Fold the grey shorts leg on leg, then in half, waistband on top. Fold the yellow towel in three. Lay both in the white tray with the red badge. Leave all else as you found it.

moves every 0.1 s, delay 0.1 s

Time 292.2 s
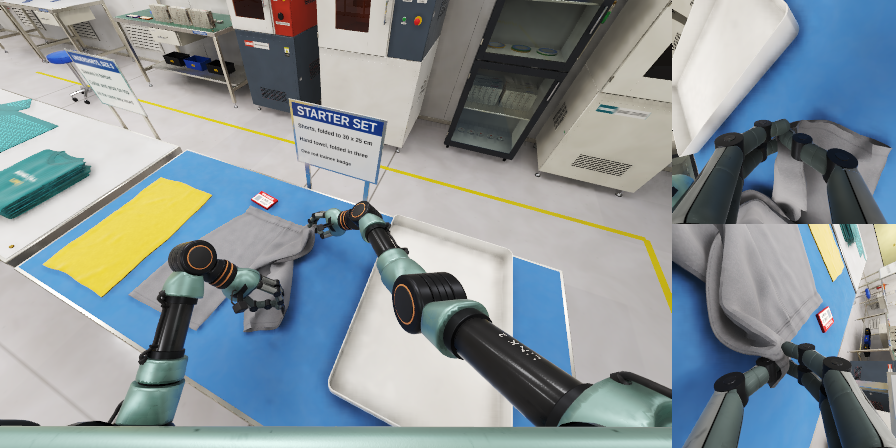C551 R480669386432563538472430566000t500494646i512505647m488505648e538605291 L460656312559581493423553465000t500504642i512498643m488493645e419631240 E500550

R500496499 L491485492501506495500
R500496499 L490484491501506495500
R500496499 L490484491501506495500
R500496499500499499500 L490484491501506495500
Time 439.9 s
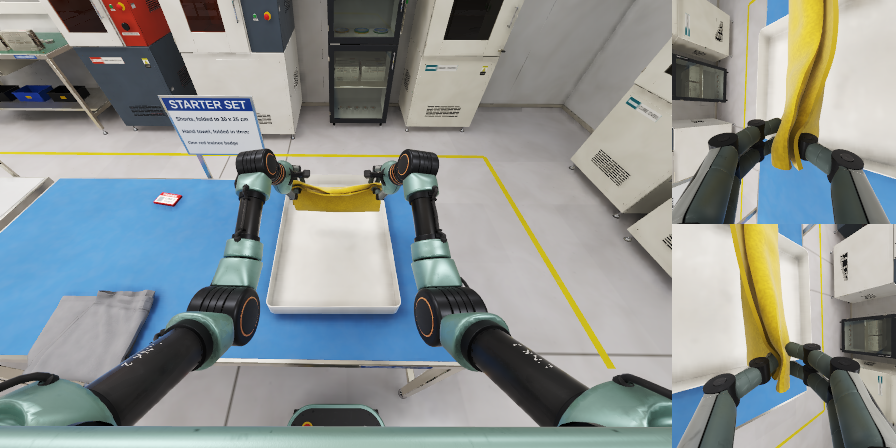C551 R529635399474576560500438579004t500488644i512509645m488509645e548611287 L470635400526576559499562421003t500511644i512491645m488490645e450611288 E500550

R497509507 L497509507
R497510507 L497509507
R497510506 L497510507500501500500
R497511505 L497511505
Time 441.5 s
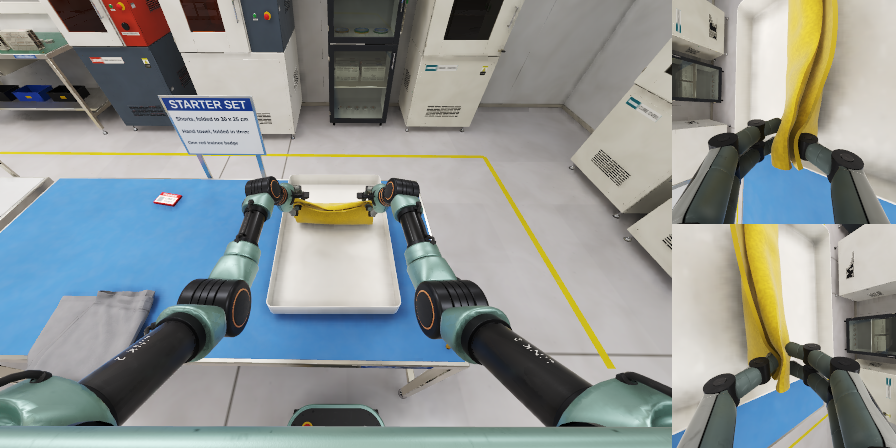C551 R527661402475576560501438579004t500488644i512509645m488509645e548611287 L467661403526576559499561421003t500511644i512491645m488490645e446611289 E500550

R500508480 L500507480499500500500
R500506478499500500500 L500507478
R500506478 L500506478499500500500
R500505480499500500500 L500505479498500500500
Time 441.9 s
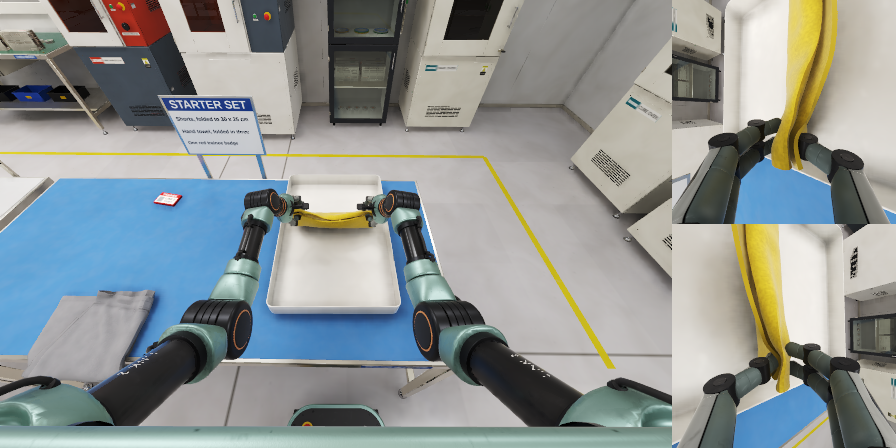C551 R527664394475577559501439580004t500488644i512509645m488509645e547617280 L467664395526577558499560420003t500511644i512491645m488490645e447617281 E500550

R500504480498500500500 L500504481
R500503480 L500504480499500500500
R500503480498500500500 L500503480498500500500
R500503480 L500502480
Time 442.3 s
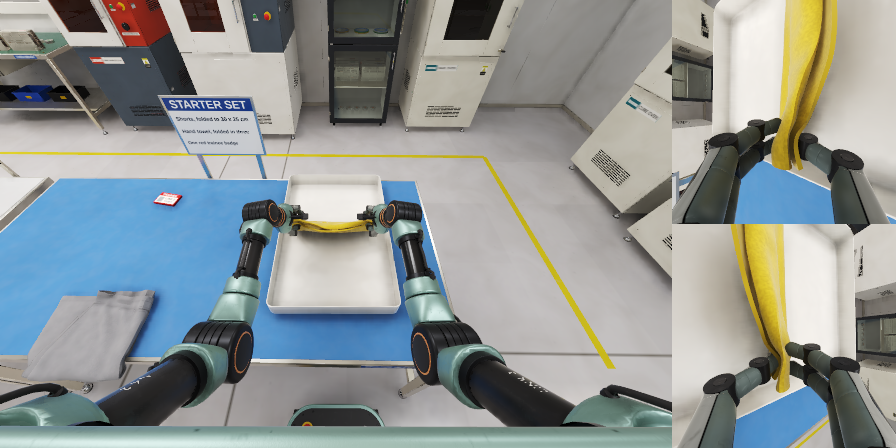C551 R527666386475578557501441581004t500488644i512509645m488509645e546622273 L467666386526578556499558419003t500511644i512491645m488490645e448622274 E500550

R500504480499500500500 L500504481499500500500
R500505481498500500500 L500505481498500500500
R500506482 L500505482498500500500i500514494
R500507483498499500500 L500507483498500499500
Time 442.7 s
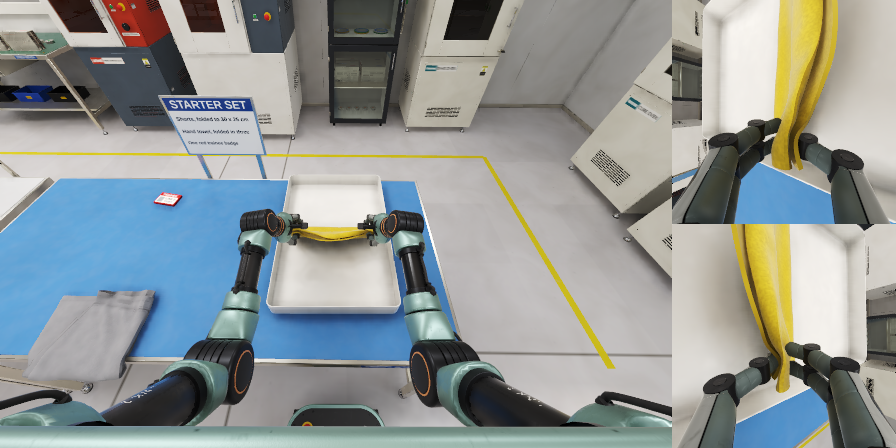C551 R527669379475580555501443582004t500488644i512509645m488509645e545625267 L467668380526580555499557418003t500511644i512491645m488490645e448625269 E500550

R500508483498499501500 L500508483498500499500
R500508484498500501500 L499508483498500500500
R500508484498500500500 L500508484498500500500
R500508484498500500500 L500509484498501499500
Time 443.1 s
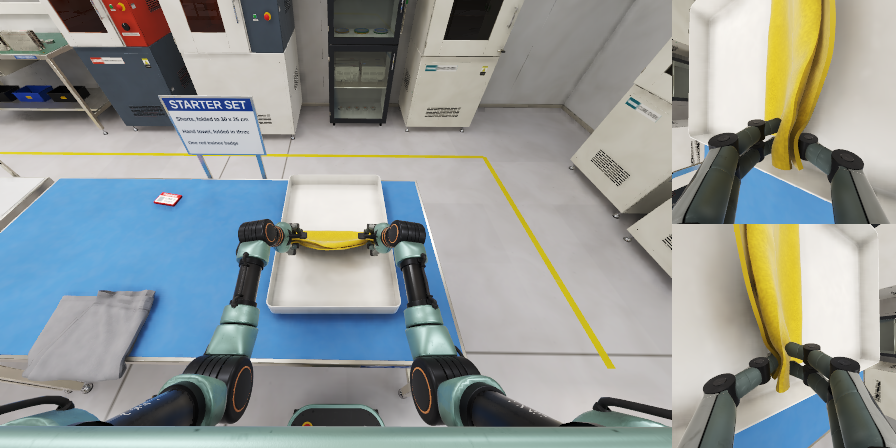C551 R527673371474581552501446584003t500488644i512509645m488509645e545628260 L467673372527581552499554416003t500511645i512491645m488490645e448628262 E500550

R500508485498500501500 L500509485498501499500
R500509485498500501500 L500508485498500500500
R500508486498499500500 L500507486498500500500
R500507486498499500500 L500508486498500500500
